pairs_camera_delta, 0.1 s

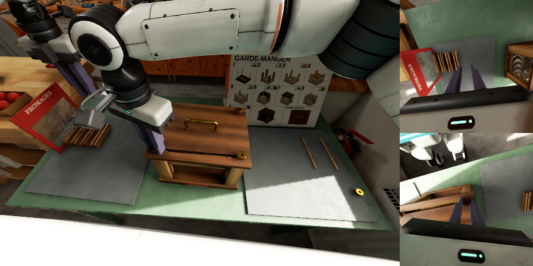R -117 37 395, 0 61 79, -90 -35 27, 21. L -365 -132 488, 0 60 80, 99 8 -7, 27. Base. Head 6 53. Camera 545, 0 -61 -80

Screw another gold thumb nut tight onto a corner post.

R: position x=+1 y=+0 z=+0 rotation rx=+0.0 ry=+15.3 rz=+20.1 grip=-6 | L: position x=+0 y=+0 z=+0 | head pan=-0.1 tilt=+0.0
